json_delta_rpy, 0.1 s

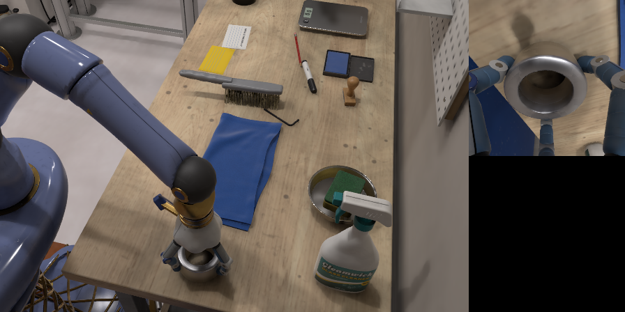R -13 -501 928, 0 0 -100, 63 -78 0, 81, tips 0 -50 146, 42 23 146, -42 23 146. Camera -402 -661 1723, 63 15 -76, 24 -97 1

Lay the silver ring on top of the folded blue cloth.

{"arm": {"position": {"x": 0.4, "y": -0.3, "z": 8.1}, "grip": 0.47}}
